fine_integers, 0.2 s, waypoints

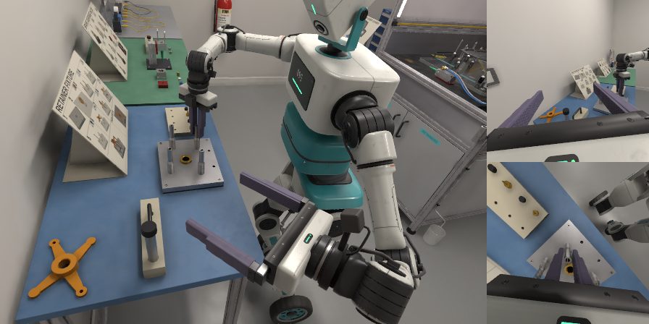R 431 -119 98, 0 0 -100, -74 68 0, 22. L 396 435 344, 73 -68 -7, -68 -73 2, 128. Base. Camera 446 761 709, -17 -75 -64, -99 13 11
43121,-11868,9761,-12645,28721,12,2242,39629,43505,34360,18570,-7062,17167,12800,0,0,0

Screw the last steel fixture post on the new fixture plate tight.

43122,-11870,9753,-9704,29842,6,43,39626,43501,34358,18579,-7042,17189,12800,4,-1,-1
